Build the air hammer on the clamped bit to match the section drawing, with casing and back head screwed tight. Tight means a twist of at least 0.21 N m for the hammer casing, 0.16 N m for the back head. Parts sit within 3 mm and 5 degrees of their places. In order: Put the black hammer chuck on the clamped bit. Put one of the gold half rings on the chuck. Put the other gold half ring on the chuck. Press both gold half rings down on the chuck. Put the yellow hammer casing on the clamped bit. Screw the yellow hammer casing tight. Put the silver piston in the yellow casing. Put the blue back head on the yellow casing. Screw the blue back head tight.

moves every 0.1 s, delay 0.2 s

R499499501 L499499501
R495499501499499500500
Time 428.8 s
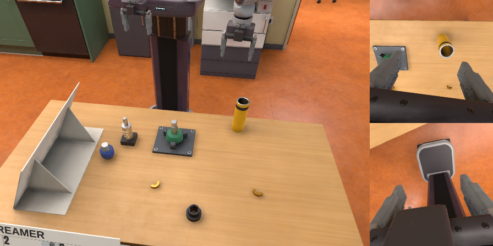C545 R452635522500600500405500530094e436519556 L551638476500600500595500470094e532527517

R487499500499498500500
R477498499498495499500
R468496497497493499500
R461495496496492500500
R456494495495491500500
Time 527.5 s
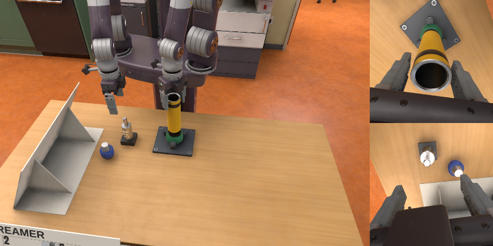C545 R437668442500600500496500400094e431560489 L491669442500600500567500575066e510552473

L500500501500444501500
L501500501500446500500
L500499501500452500500
L500499500499459500500
L500499500499469500500
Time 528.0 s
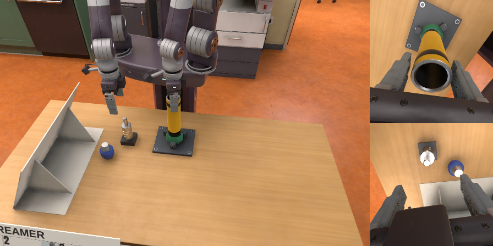C545 R437668442500600500496500400094e431560489 L491669442500600500473500596066e510552473

L500500501500478500500
L500500501500488500500
hold
hold
L500499501500501500460
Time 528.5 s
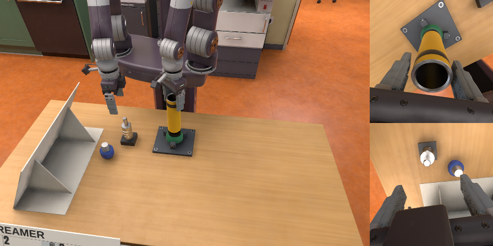C545 R437668442500600500496500400094e431560489 L491669442500600499435501576066e510552474

L500499501500500500460
L500499501500500500460
L500499500500500500490
L500499500500500500490
L500499500500500500490
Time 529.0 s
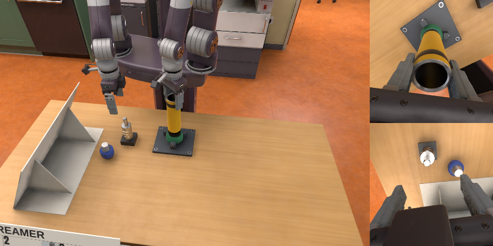C545 R437668442500600500496500400094e431560489 L491668442500600500435500576054e510552474

hold
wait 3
L500499500499508500500
L500499500499517500500
L500499500500527500500
L500499500500535500500
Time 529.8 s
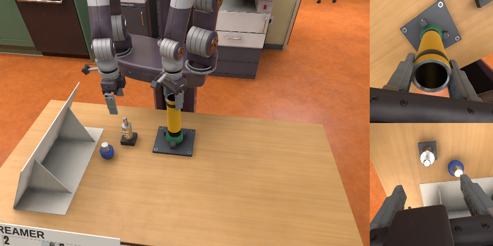C545 R437668442500600500496500400094e431560489 L491669442500600500445500583054e510552474

L500500500499544499500
L500500500499551499500
L500500500500555499500
L500499500500555499500
L500499501499555500500
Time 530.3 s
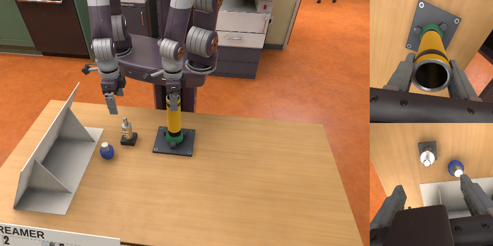C545 R437668442500600500496500400094e431560489 L491669442500600500514500599054e510552473

L500499501500555500500
L500499501500555499500
L500499501499555500500
L500499501500555500500
L500499501500556499500
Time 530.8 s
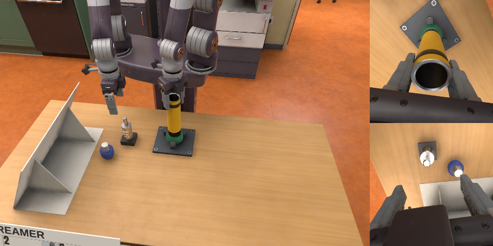C545 R437668442500600500496500400094e431560489 L491669442500600500595500531054e510552473

L500499501499556499500
L501499501500555500500
L501499501500555499500
L501499501499555499500
L501500501500555499500
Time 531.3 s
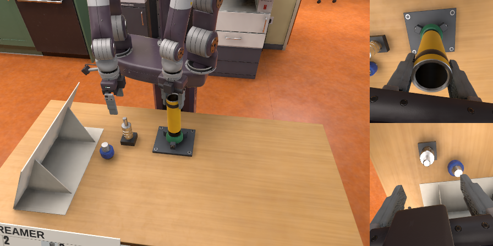C545 R437668442500600500496500400094e431560489 L491669442500600500583500444054e510552473

L502500501500556499500
L502499501499556499500
L502499501499555499500
L501499500499555499500
L501499500499556499500
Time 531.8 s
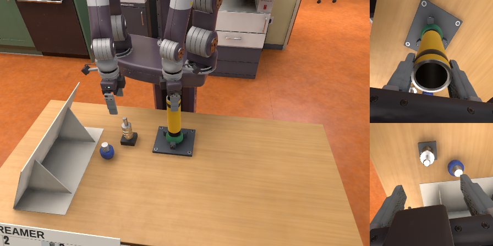C545 R437668442500600500496500400094e431560489 L491669442499600500496500400054e510552473

L501499500499556499500
L501499500499555499500
L501499500499555500500
L501499500500554500500
L501499500500548499500
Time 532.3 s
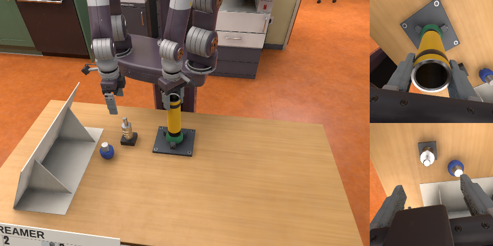C545 R437668442500600500496500400094e431560489 L491669442500600500413500451054e510552473

L501499500499541500500
L501499500499531500500
L501499500500522499500
L501499500500512500500
hold
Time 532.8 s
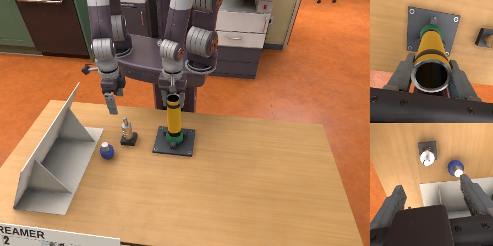C545 R437668442500600500496500400094e431560489 L491669442500600500403500523054e510552473

hold
hold
L500499500500500499514
L500499500500500499512
hold
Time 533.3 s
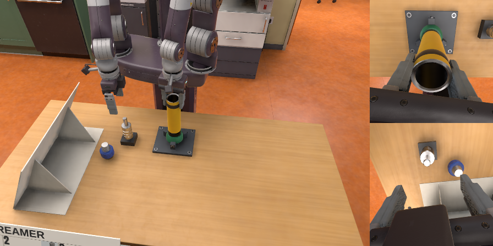C545 R437668442500600500496500400094e431560489 L491669442500600500405500530056e510552472

hold
L500499500499495500500
L500499500499488500500
L500500501500479501500
L500500501500470501500
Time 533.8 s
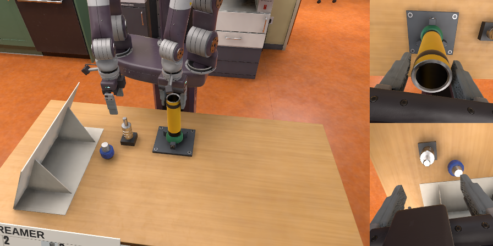C545 R437668442500600500496500400094e431560489 L491669442501600499403501523066e510552473

L501500501500460500500
L501499501500451500500
L500499501500446500500
L500499500500445500500
L500499500500445500500
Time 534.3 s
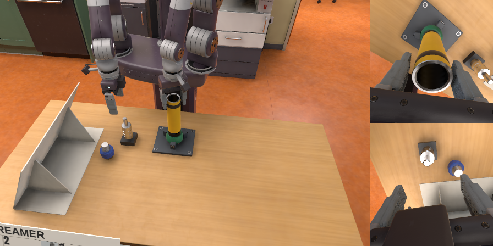C545 R437668442500600500496500400094e431560489 L491669442500600499414500449066e510552473

L500499500500445500500
L500500501500445500500
L500500501500444501500
L500500501500444501500
L500500501500444500500
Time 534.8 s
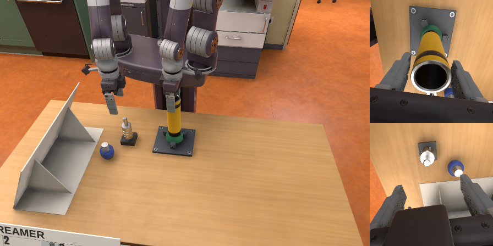C545 R437668442500600500496500400094e431560489 L491669442500600499508499400066e510552473

L500500501500445500500
L500499501500445500500
L500499500500444500500
L500499500500445500500
L500499500500445501500
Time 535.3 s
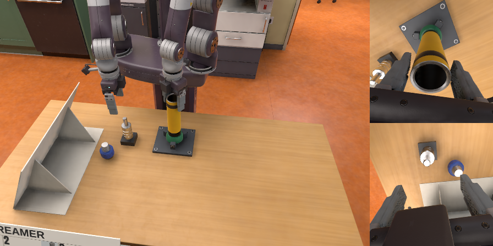C545 R437668442500600500496500400094e431560489 L491669442500600499584499446066e510552473

L500499501499444501500
L500499501500444500500
L500500501500445500500
L499500501500445500500
L500500501500445501500
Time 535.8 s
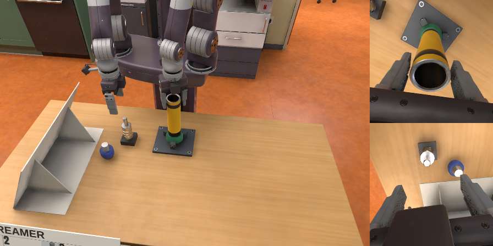C545 R437668442500600500496500400094e431560489 L491669442500600500590500543066e510552473

L500499501499444501500
L500499501499444500500
L500499501500445500500
L500499500500445501500
L500499500500448500500
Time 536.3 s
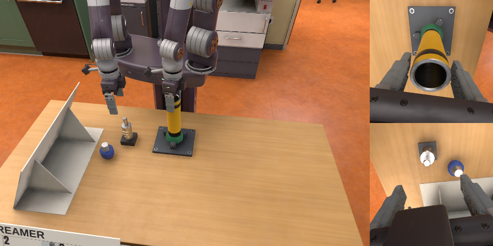C545 R437668442500600500496500400094e431560489 L491669442500600500511500599066e510552473

L500499500500455500500
L500499501499465500500
L500499501499473500500
L500500501500483500500
hold
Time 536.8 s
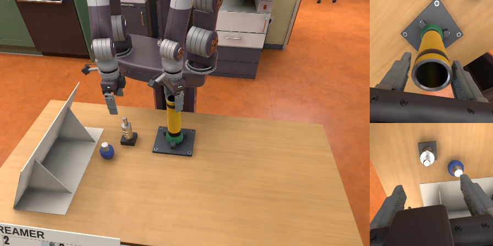C545 R437668442500600500496500400094e431560489 L491669442500600499440501580066e510552473

hold
hold
L500499500500500500460
L500499500500500500460
L500499501500500500460
L500499500499500500490
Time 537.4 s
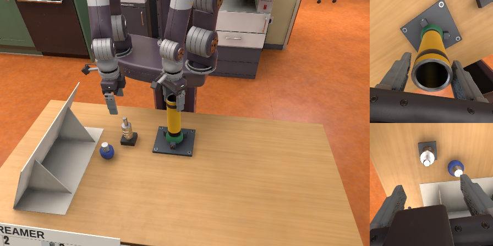C545 R437668442500600500496500400094e431560489 L491669442500600500435500576054e510552473

L500499500499500500490
L500499500500500500490
hold
hold
hold
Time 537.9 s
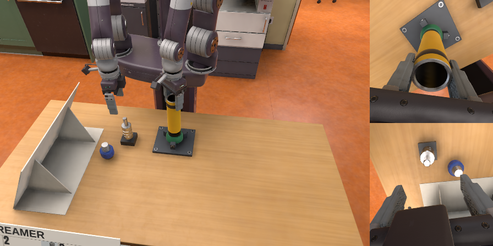C545 R437668442500600500496500400094e431560489 L491669442500600500435500576054e510552473

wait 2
L500499500499508500500
L500499500499517500500
L500499500500527500500
L500500500499535500500
L500500500499544500500
L500500500500551499500
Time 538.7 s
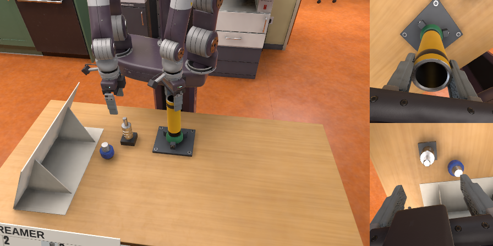C545 R437668442500600500496500400094e431560489 L491669442500600500461500592054e510552473

L500500500499554499500
L500500500499555500500
L500500500500555500500
L500500501499555499500
L500500501499555500500
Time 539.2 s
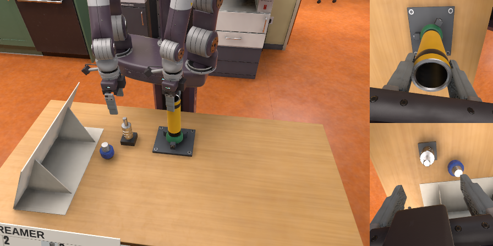C545 R437668442500600500496500400094e431560489 L491669442500600500552500586054e510552473

L500500501500555500500
L500500501500555499500
L500500501500556499500
L501500501500555500500
L501500501500555499500
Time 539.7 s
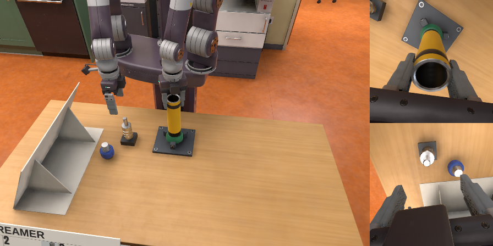C545 R437668442500600500496500400094e431560489 L491670442500600500600500501054e510552472

L501500501499555499500
L501500501500556499500
L501500501500556499500
L501500501499555499500
L501500501499555499500
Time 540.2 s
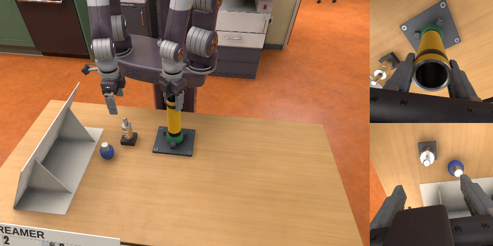C545 R437668442500600500496500400094e431560489 L491670442500600500553500415054e510552472

L502500500499555499500
L502500500499555499500
L501500500499555499500
L501500500499556499500
L501500500499556500500
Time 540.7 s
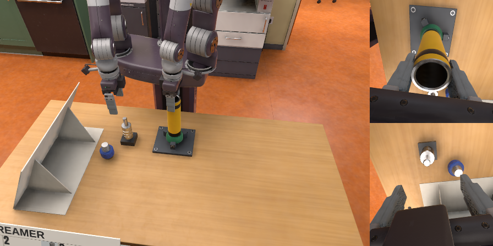C545 R437668442500600500496500400094e431560489 L491670442500600500448500415054e509552472

L501500500500555500500
L501500499500553500500
L501500500499546500500
L501500500499537500500
L501500499500527500500
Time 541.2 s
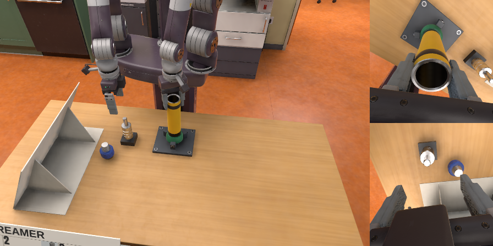C545 R437668442500600500496500400094e431560489 L491670442500600500401500487054e509552472

L501501499500518500500
L501501500499509499500
hold
hold
hold
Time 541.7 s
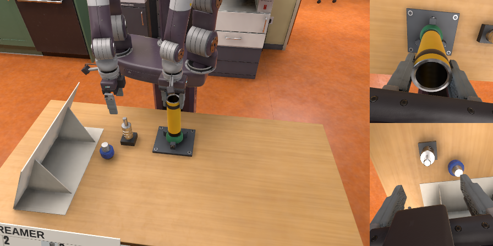C545 R437668442500600500496500400094e431560489 L491670442500600500403500524054e509552472

L500500500500500500500
hold
hold
hold
L500500500500500500500
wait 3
L500499500500500500514
L500499500500500500512
hold
L500500501
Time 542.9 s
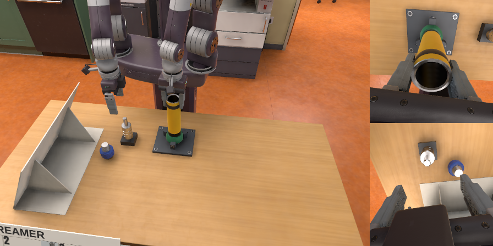C545 R437668442500600500496500400094e431560489 L491670442500600500403500525068e509552472

hold
L500500501500494500500
L500500500500486500500
L500500500500477500500
L501500500499469500500
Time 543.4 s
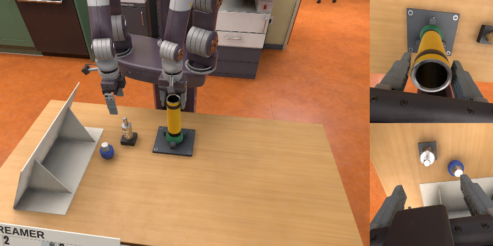C545 R437668442500600500496500400094e431560489 L491670442500600500401500515066e509552472

L501499500499459500500
L500499501500451500500
L500499501500447500500
L500500501500446500500
L500500500500445500500
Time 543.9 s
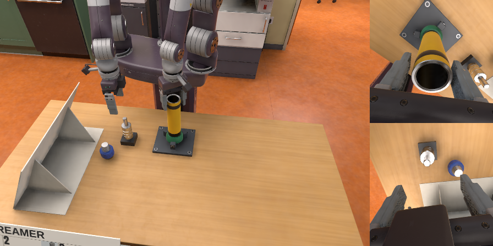C545 R437668442500600500496500400094e431560489 L491670442500600499425500434066e509553472

L499499500500445500500
L500499501500445501500
L500499501500445501500
L500500501500445500500
L500500500500445500500
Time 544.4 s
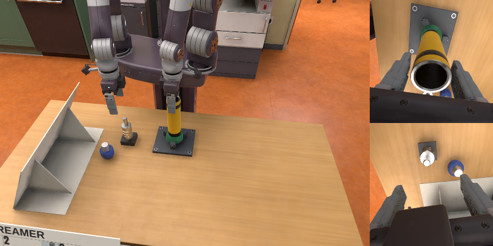C545 R437668442500600500496500400094e431560489 L491670442500600499515499401066e510553472

L500500501500446500500
L500499501500446500500
L500499501500445500500
L500500500500445501500
L500500500500449501500
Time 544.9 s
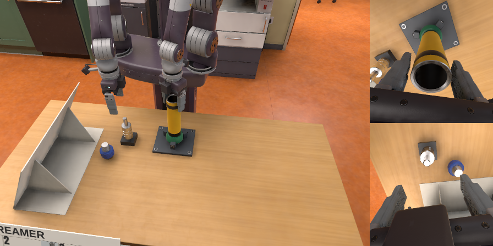C545 R437668442500600500496500400094e431560489 L491670442500600499592499460066e509553472

L500499501500456500500
L500499501500466500500
L499499501500475500500
L499500501500484500500
hold
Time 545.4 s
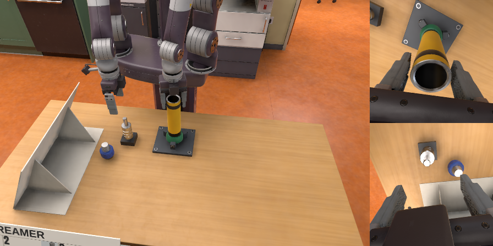C545 R437668442500600500496500400094e431560489 L491670442500600500597500524066e509553472

hold
L501499500499500500460
L501499500499500500460
L500499501500500500460
L500499501500501500490
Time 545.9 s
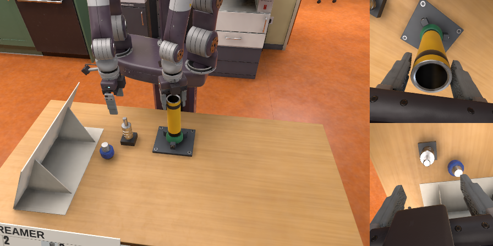C545 R437668442500600500496500400094e431560489 L491670442500600499596500527054e509553472

L500499501500501500490
L500499501500500500490
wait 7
L501499501
hold
hold
hold
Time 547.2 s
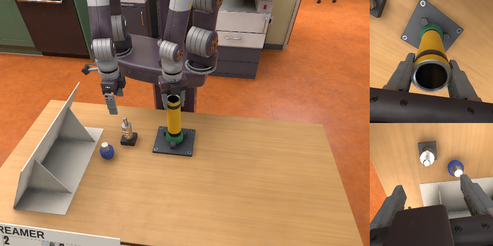C545 R437668442500600500496500400094e431560489 L491670442500600499596500527054e509553472

L501499501500506500500
L501499501500513500500
L501499501500520500500
L501499501500526500500
L501499501500530500500
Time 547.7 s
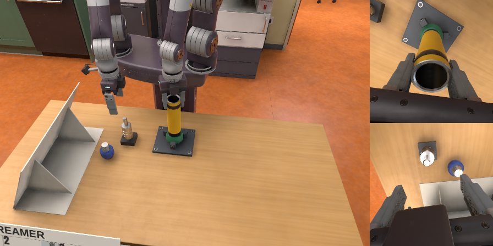C545 R437668442500600500496500400094e431560489 L491670442500600499599500511054e509553472

L501499501500532499500
L502499501500531499500
L502499501500530499500
L502499501500527499500
L502499501500525499500
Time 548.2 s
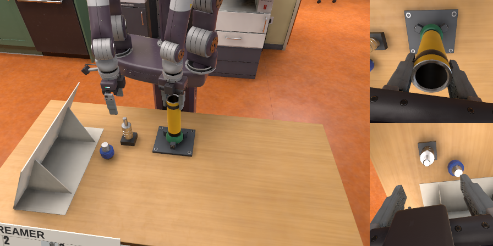C545 R437668442500600500496500400094e431560489 L491670442499600499590500457054e510553472

L502499502500522499500
L502499502500520499500
L502499501500518499500
L502499501500516499500
L502499501500513499500
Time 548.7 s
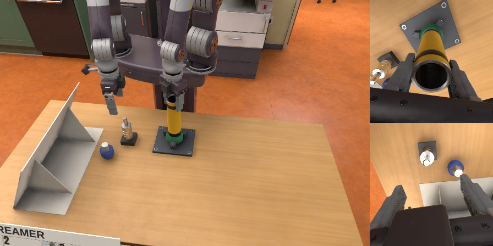C545 R437668442500600500496500400094e431560489 L491670442499600499567500426054e510553472

L501499501500512499500
L501499501500511499500
L502499501500511499500
L502499501500511499500
L502499501500511499500
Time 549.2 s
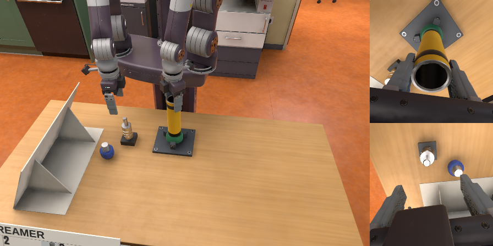C545 R437668442500600500496500400094e431560489 L491670442499600500550500413054e509553472

L502499501500511499500
L501499501500511499500
L501499501500511499500
L502499501500511499500
L502499501499511499500
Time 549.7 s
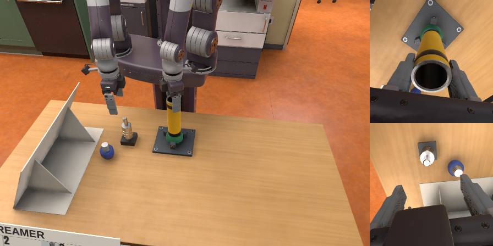C545 R437668442500600500496500400094e431560489 L491671442500600500532500405054e509553472

L502499501499511499500
L501499501500511499500
L501499501500511499500
L501500501499511500500
L501500501499511500500
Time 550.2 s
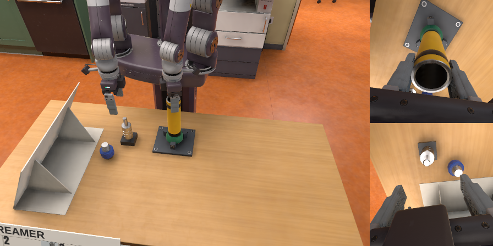C545 R437668442500600500496500400094e431560489 L491671442500600500513500401054e509553472

L501500501499511500500
L501500501500511500500
L501500501500511500500
L501500501499511500500
L501500501499511500500
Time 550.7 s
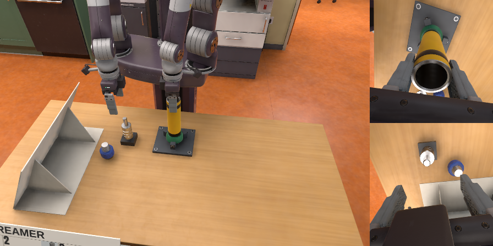C545 R437668442500600500496500400094e431560489 L491671442500600500493500400054e509553472

L501500501500511500500
L501500501499508500500
L501500501499506500500
L500499501500499500500
hold
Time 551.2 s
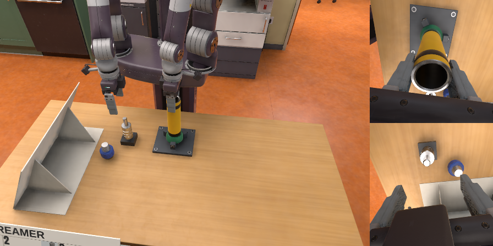C545 R437668442500600500496500400094e431560489 L491671442500600500478500402054e509553472

hold
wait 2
L500499501500501500500
L500499501500502500500
L500499501500502500500
L501499501500503500500
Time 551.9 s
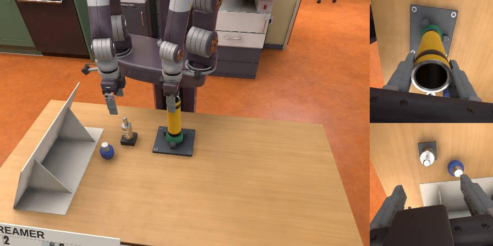C545 R437668442500600500496500400094e431560489 L491671442500600500480500402054e509553471

L501499501500503500500
L500499501500503500500
hold
L501499501500502500500
L500499500500502500500
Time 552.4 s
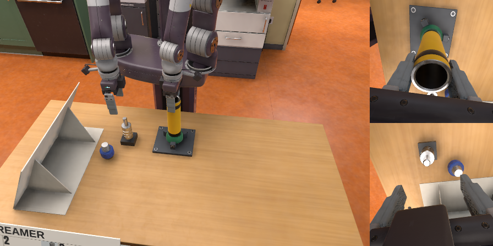C545 R437668442500600500496500400094e431560489 L491671442500600500476500403054e509553471

hold
hold
L500499500500502500500
hold
hold
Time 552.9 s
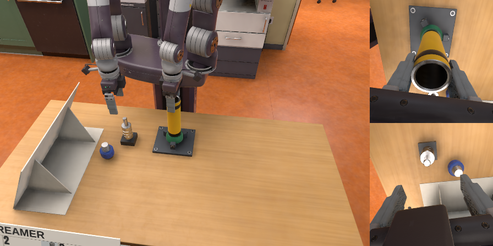C545 R437668442500600500496500400094e431560489 L491671442500600500475500403054e509553471

L501499500500502500500
hold
hold
L501500500500502500500
L500499501
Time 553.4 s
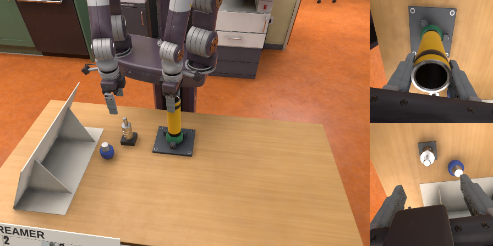C545 R437668442500600500496500400094e431560489 L491671442500600500474500404054e509553471

L500499501500503500500
L500499501500504500500
hold
L500499501500503500500
hold
